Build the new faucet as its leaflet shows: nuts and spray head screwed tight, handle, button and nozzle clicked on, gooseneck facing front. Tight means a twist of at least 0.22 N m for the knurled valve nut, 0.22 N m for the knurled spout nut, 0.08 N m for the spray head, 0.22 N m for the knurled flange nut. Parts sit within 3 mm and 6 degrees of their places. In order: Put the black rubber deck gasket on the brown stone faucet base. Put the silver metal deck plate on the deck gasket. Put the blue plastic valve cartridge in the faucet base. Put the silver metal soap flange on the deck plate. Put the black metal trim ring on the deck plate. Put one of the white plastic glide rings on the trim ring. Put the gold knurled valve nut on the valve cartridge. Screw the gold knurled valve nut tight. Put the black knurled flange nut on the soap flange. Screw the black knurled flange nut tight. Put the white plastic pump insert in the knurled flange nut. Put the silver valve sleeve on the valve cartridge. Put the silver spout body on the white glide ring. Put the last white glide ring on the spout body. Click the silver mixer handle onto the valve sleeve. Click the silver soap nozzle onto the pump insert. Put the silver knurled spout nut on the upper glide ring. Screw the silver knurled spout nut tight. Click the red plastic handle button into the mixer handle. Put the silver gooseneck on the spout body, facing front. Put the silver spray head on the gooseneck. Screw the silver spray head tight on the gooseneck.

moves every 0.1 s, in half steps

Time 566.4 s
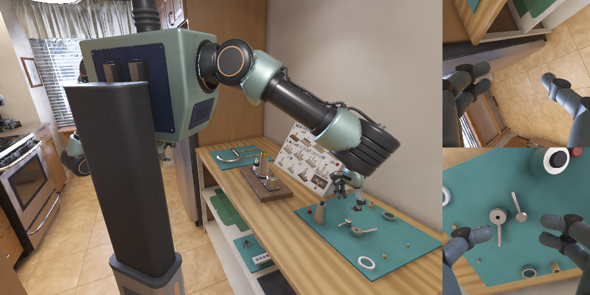C521 R615624420500600500490500600051t500465632i512533632m488533633e575538355 L423612533516572568478570432060t500539645i512462647m488462646e371571426

R506528411500518500500
R506528415500518500500
R504530414500518500500
R501532413500516500500
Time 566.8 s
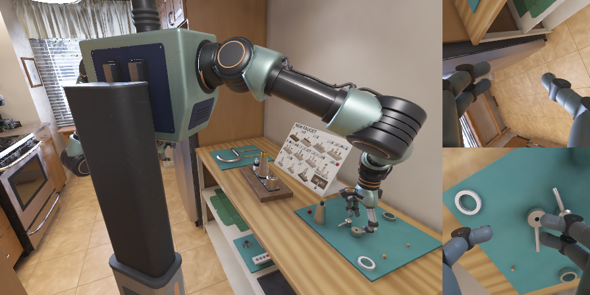C521 R616630402500600500504500600051t500465632i512533632m488533633e577526348 L423612533516572568478570432060t500539645i512462647m488462646e372571426

R495534414500514500500
R486538419500510500500
R482538430500508500500
R482536447500506500500
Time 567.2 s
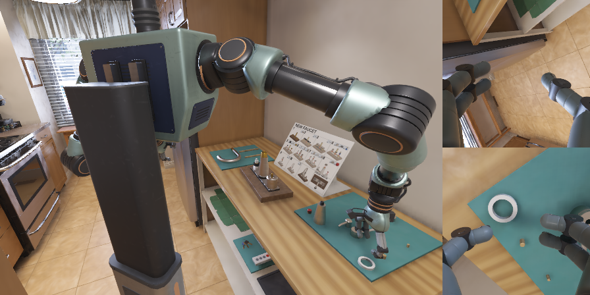C521 R615639383500600500513500599051t500465632i512533632m488533633e576523344 L423611533516572568478570432060t500539645i512462647m488462646e372571426

R488534466
R495528487
R497516497
hold
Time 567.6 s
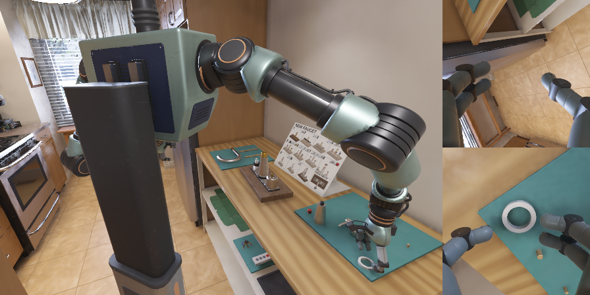C521 R613645378500600500515500599051t500465632i512533632m488533633e571530342 L423611533516572568478570432060t500539645i512462647m488462646e372571426

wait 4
R498498501
hold
hold
hold
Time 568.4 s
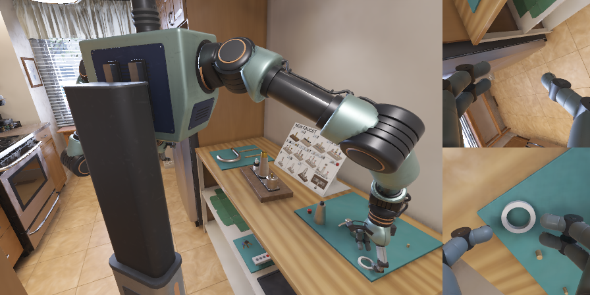C521 R613645379500600500515500599051t500465632i512533632m488533633e571530342 L423611533516572568478570432060t500539645i512462647m488462646e372571426

R496500502
R497506503
R497510503
R497514503
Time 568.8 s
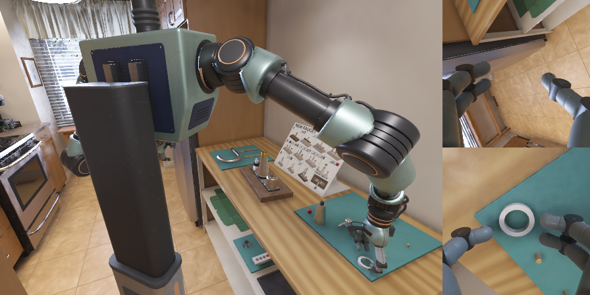C521 R613647379500600500515500599051t500465632i512533632m488533633e570533342 L423611533516572568478570432060t500539645i512462647m488462646e372571426

R498514501499500498500
R498512501
R498508501
R498506501
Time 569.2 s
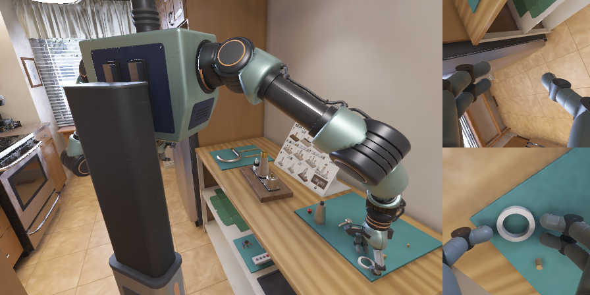C521 R613650380500600499515501599051t500465632i512533632m488533633e568537343 L423611533516572568478570432060t500539645i512462647m488462646e372571426

hold
hold
hold
R497500499
R497502499
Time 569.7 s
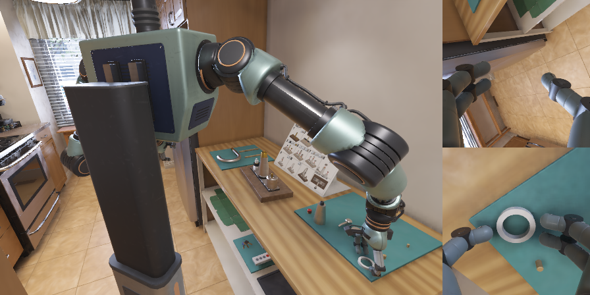C521 R613650380500600499515501599051t500465632i512533632m488533633e567538343 L423611533516572568478570432060t500539645i512462647m488462646e372571426

R499504498
R499506498
R498506496
R498506496
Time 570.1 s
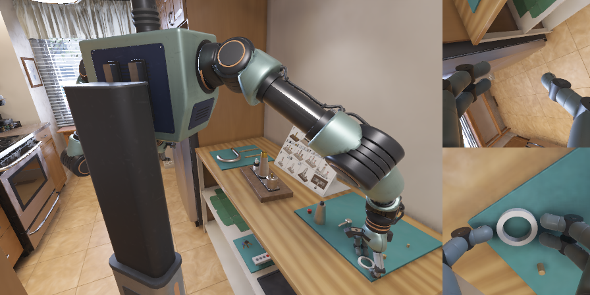C521 R613652379500600499515501599051t500465632i512533632m488533633e566540344 L423611533516572568478570432060t500539645i512462647m488462646e372571426

R499506498
R497506499
R497504499
R497498499m500501500
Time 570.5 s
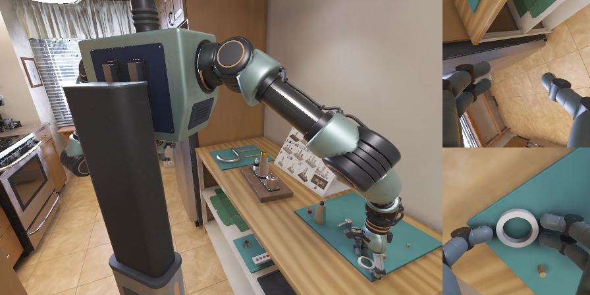C521 R613653379501600500515500599051t500465631i512533632m488533632e566541344 L423612533516572568478570432060t500539645i512462647m488462646e372571426

hold
hold
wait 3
Rt500505498i500495498m500495498
R497500499
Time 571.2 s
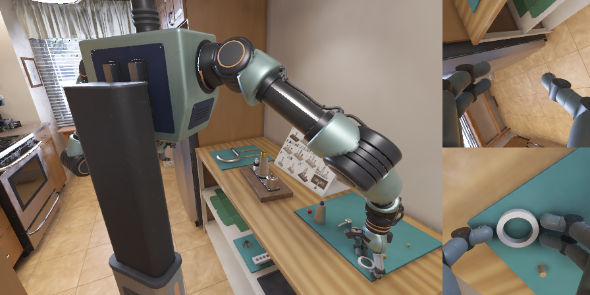C521 R613653379500600499515501599049t500466631i512533632m488533632e566541344 L423611533516572568478570432060t500539645i512462647m488462646e372571426

hold
Ri500495499m500495499
Rt500506500i500495500m500495500
R498500501t500507500i500495500m500495500
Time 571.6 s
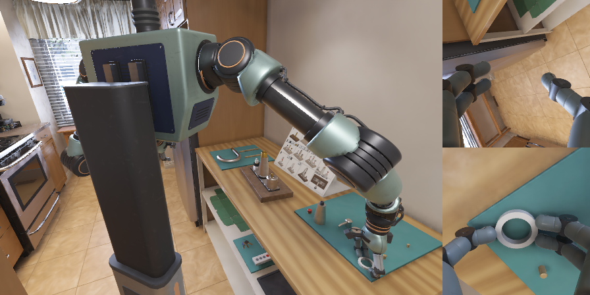C521 R613653379500600499515501599040t500471630i512527630m488527631e566541344 L423611533516572568478570432060t500539645i512462647m488462646e372571426

Rt500501499i500501500m500499500
R498502501t500503498i500498499m500497499
R499504498t500507497i500494498m500494498
Rt500510496i500492497m500492497
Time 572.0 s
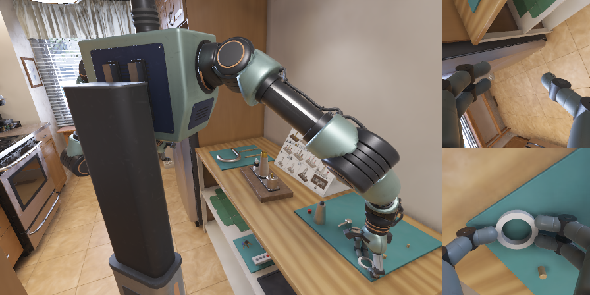C521 R613654379500600500515500599038t500472629i512526630m488527630e565541345 L423612533516572568478570432060t500539645i512462647m488462646e372571426

hold
hold
R497502499
hold
hold
R499504498
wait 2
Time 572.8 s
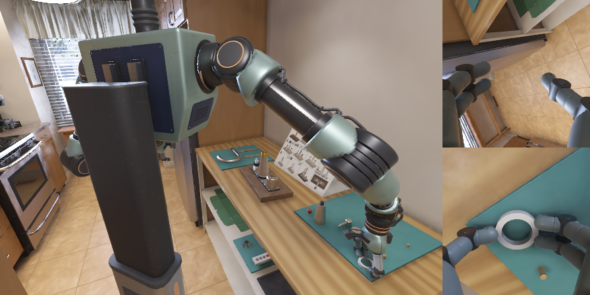C521 R613654379501600499515500599037t500472629i512526630m488527630e565542345 L423612533516572568478570432060t500539645i512462647m488462646e372571426

R497502499
hold
R499504498
hold
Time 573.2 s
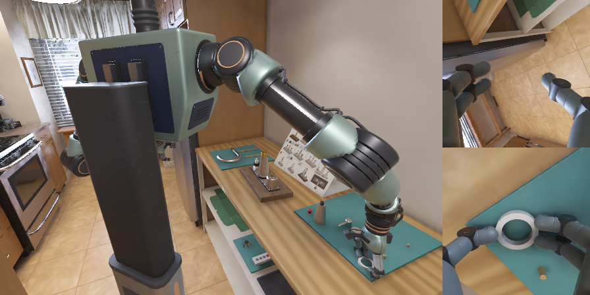C521 R613654379500600499515500599037t500472629i512526630m488527630e565542345 L423612533516572568478570432060t500539645i512462647m488462646e372571426

hold
hold
R500498500
R499494498
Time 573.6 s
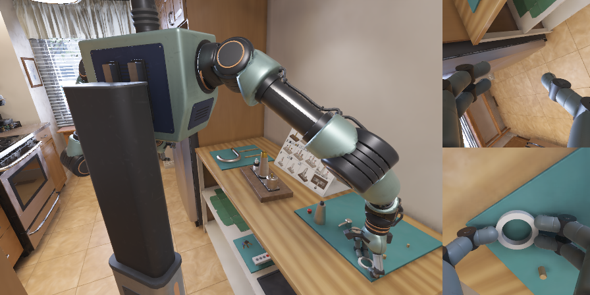C521 R613653379500600499515501599037t500472629i512526630m488527630e565542345 L423612533516572568478570432060t500539645i512462647m488462646e372571426

R497488499
R498482501
R498478501
R497478499
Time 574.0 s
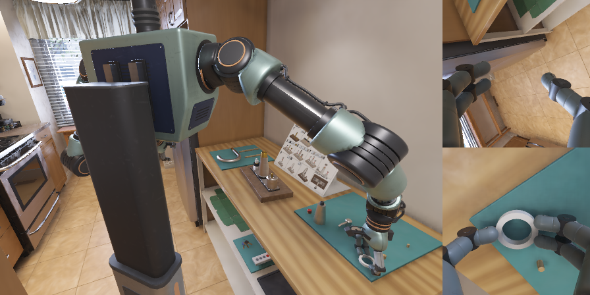C521 R613650379500600499515501599037t500472629i512526630m488527630e567538343 L423611533516572568478570432060t500539645i512462647m488462646e372571426

R495482498503500501500
R497484499
R499486498
R500490500
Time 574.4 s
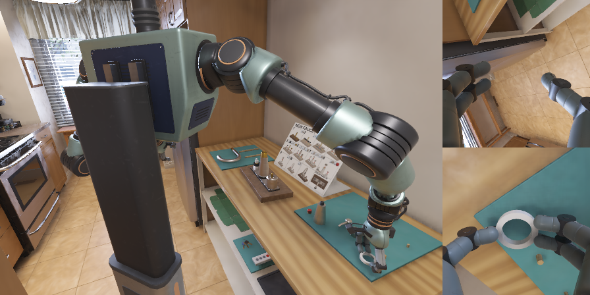C521 R613647379500600500515500599037t500472629i512526630m488527630e569533342 L423611533516572568478570432060t500539645i512462647m488462646e372571426

R498494501
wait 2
R497498499
R498496501
R501484508496502500500
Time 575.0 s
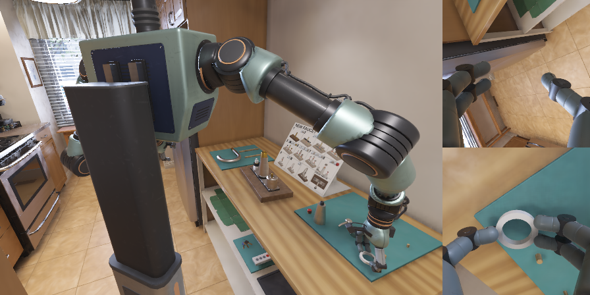C521 R613647379500600501515499599037t500472629i512526630m488527630e570533342 L423611533516572568478570432060t500539645i512462647m488462646e372571426

R504468520494504500500
R512458538496504500500
R514456555496506500500
R517458567497508499500
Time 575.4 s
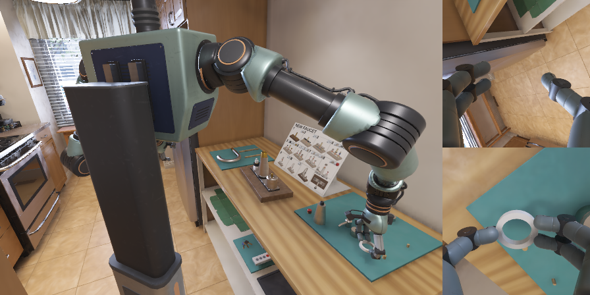C521 R615640386500600497518503598037t500472629i512526630m488527630e574529345 L423611533516572568478570432060t500539645i512462647m488462646e372571426

R517460569498508501500
R516462571500508500500
R515464572500508500500
R505466574500508500500
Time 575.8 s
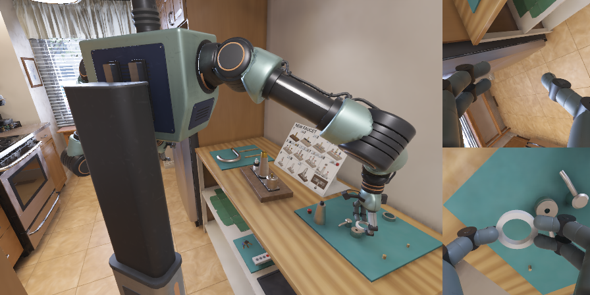C521 R619632401499600496524504597037t500472629i512526630m488526630e574535351 L423611533516572568478570432060t500539645i512462647m488462646e372571426

R494466574500510500500
R484466576502510499500
R479466576502510499500
R480464573500512500500
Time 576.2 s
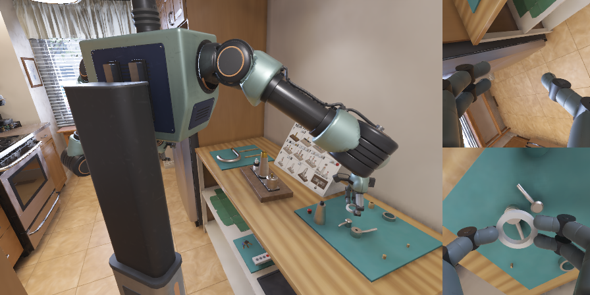C521 R618627415499600496530504595037t500472630i512526630m488526630e574542358 L423612533516572568478570432060t500539645i512462647m488462646e372571426

R481464570500512500500
R482466572500510500500
R480470573499510498500
R471472572499512498500
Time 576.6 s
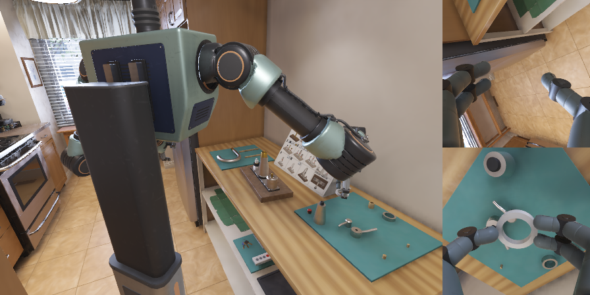C521 R614619433499600496538504592037t500472630i512526630m488526630e571550369 L423612533516572568478570432060t500539645i512462647m488462646e372571426

R463476567500512500500
R457478568500514500500
R457480568500514500500
R457480568502512499500
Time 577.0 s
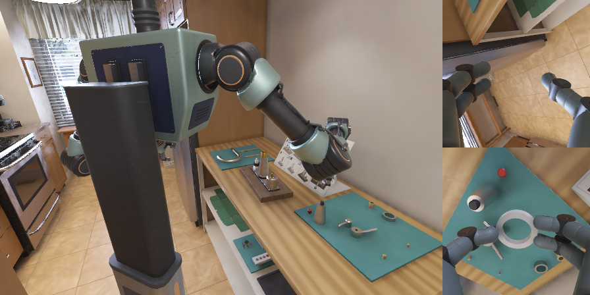C521 R606615447499600496547504588037t500472630i512525630m488526630e567557381 L423612533516572568478570432060t500539645i512462647m488462646e371571425

R461482568500512500500
R461482568500514500500
R457482570500514500500
R456482566500512500500
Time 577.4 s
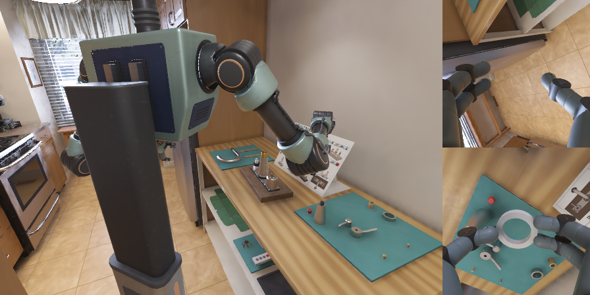C521 R598611462498600497555504583037t500472630i512525630m488526630e560562395 L423612533516572568478570432060t500539645i512462647m488462646e371571425

R456484566500512500500
R455482568500514500500
R453482569500514500500
R451482566502514499500
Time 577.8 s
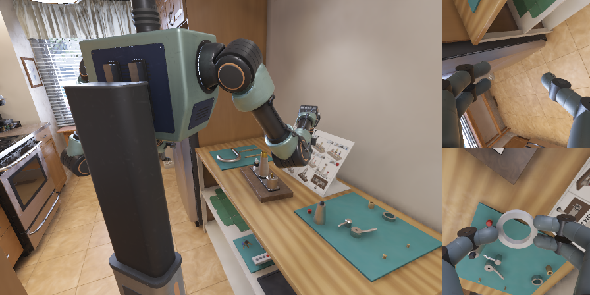C521 R589608476498600496563504578037t500472630i512525630m488526630e553564410 L423612533516572568478570432060t500539645i512462647m488462646e371571425

R448486558502514499500
R445486555500516500500
R444486553500516500500
R443486556500514500500
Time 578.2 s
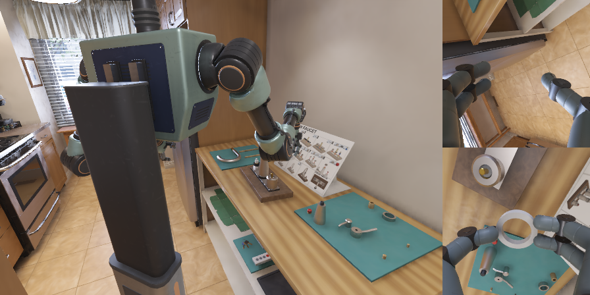C521 R578605489497600497571504570037t500472630i512525630m488526630e544563421 L423612533516572568478570432060t500539645i512462647m488462646e371571425

R445488555500514500500
R445490555500516500500
R442490554502516499500
R442492552502514499500
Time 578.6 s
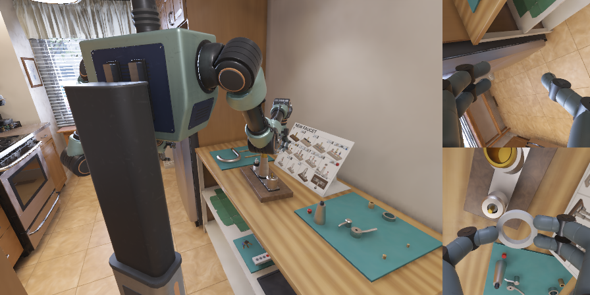C521 R567604501497600497579504562037t500472630i512525630m488526630e535561431 L423612533516572568478570432060t500539645i512462647m488462646e371571425

R440496549500514500500
R448500541500512500500
R455506534502510499500
R470512521
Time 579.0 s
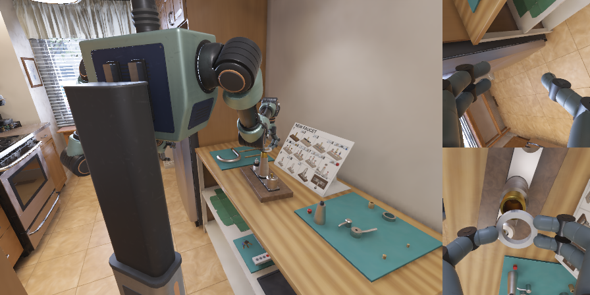C521 R557604510497600497583504555037t500472630i512525630m488526630e528558438 L423612533516572568478570432060t500539645i512462647m488462646e371571425

R481514512
R491508504
R497502499500500500500
hold
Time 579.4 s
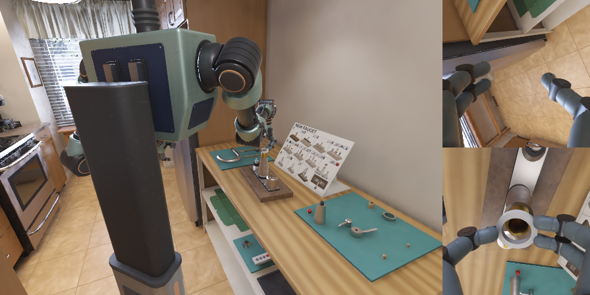C521 R553606513497600498584504554037t500472630i512525630m488526630e526557439 L423612533516572568478570432060t500539645i512462647m488462646e371571425

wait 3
R503498497
R505498496
hold
hold
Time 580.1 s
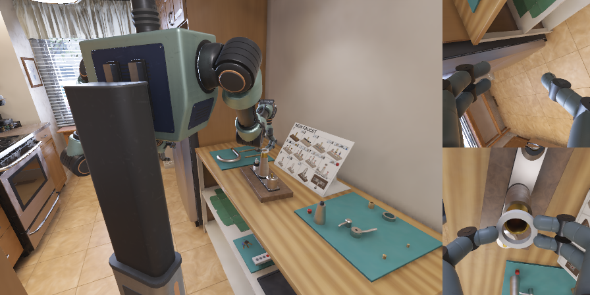C521 R554606512497600498584504554037t500472630i512525630m488526630e527557439 L423612533516572568478570432060t500539645i512462647m488462646e371571425

hold
R499498498500500504500
R498500501499500509500
R498500501500500511500
R498500501499500509500
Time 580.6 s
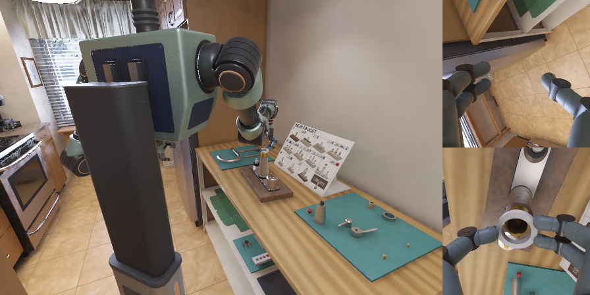C521 R553606513492600497584508554037t500472630i512525630m488526630e529556440 L423612533516572568478570432060t500539645i512462647m488462646e371571425

hold
R501498497501500502500
hold
hold
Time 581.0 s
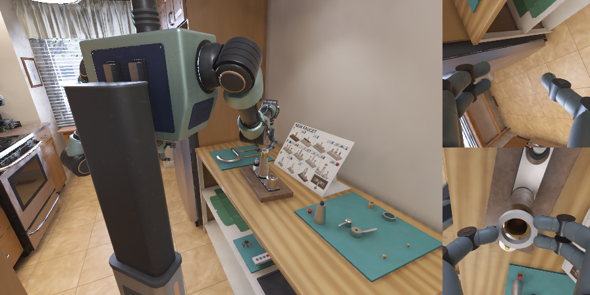C521 R553607513490599497584510554037t500472630i512525630m488526630e530555440 L423612533516572568478570432060t500539645i512462647m488462646e371571425

hold
R500500496
R500502496
R500506496
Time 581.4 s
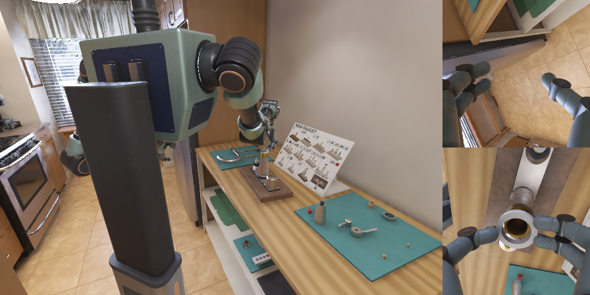C521 R553607513490599497584510554037t500472630i512525630m488526630e529556440 L423612533516572568478570432060t500539645i512462647m488462646e371571425

R498506496
R498508496
R499508498
R501508497
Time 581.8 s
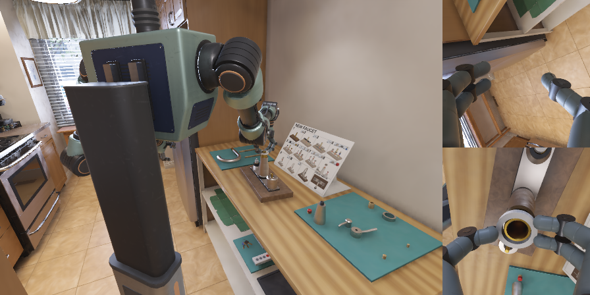C521 R553609513490599497584510554037t500472630i512525630m488526630e529556440 L423612533516572568478570432060t500539645i512462647m488462646e371571425

R501506497
R501506497
R498508496
R498508496
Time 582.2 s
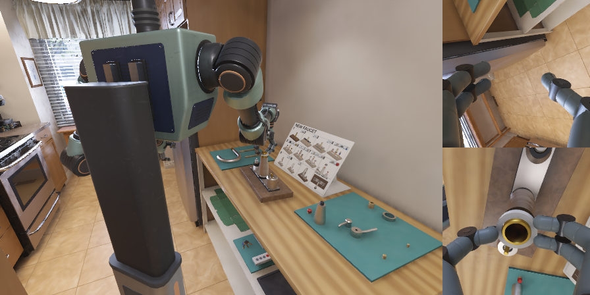C521 R553611513490599497584510554037t500472630i512525630m488526630e529556440 L423612533516572568478570432060t500539645i512462647m488462646e371571425

R499508498
R501508497
R500506496t500510495i500494498
R500506496
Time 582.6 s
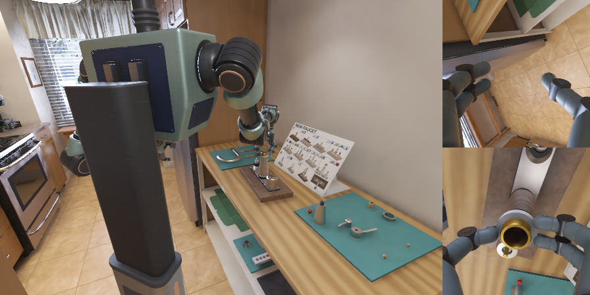C521 R553613513490599497584510554037t500472630i512525630m488526630e530556440 L423612533516572568478570432060t500539645i512462647m488462646e371571425

R498506496
R498506496
R499506498
hold
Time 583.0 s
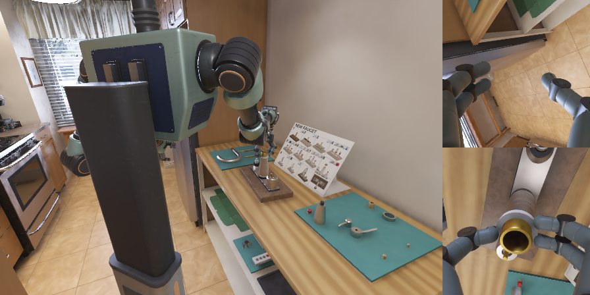C521 R553614513490599497584510554037t500472629i512526630m488526630e529556440 L423612533516572568478570432060t500539645i512462647m488462646e371571425

R500498496
R501498497
hold
hold
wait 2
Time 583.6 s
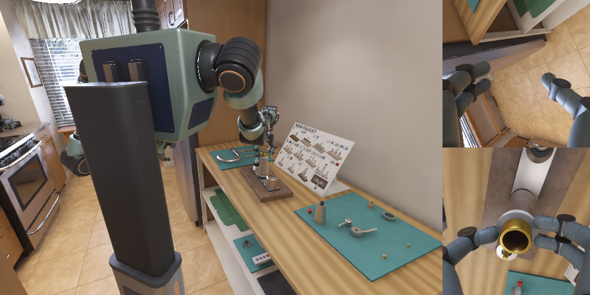C521 R553614513490599497584510554037t500472629i512526630m488527630e530556440 L423612533516572568478570432060t500539645i512462647m488462646e371571425

Rt500508496i500494498m500494498
Rt500504499i500498500m500497500
Rt500499500i500501500m500501500
Rt500498500i500502500m500502500
Rt500496500i500504500m500503500
Rt500495501i500505500m500504501
Rt500495501i500505501m500504501
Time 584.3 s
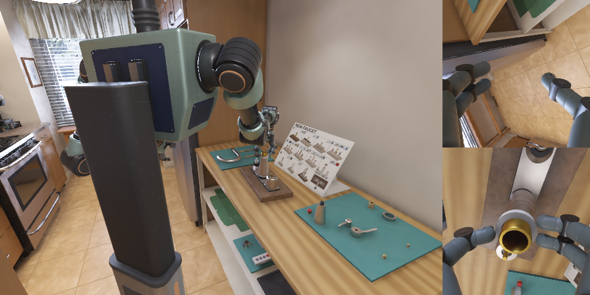C521 R553614513490599497584510554045t500468630i512530630m488530631e530556440 L423612533516572568478570432060t500539645i512462647m488462646e371571425

Rt500497501m500504501
hold
Ri500501501
Ri500501501
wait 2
R499478498500502496500
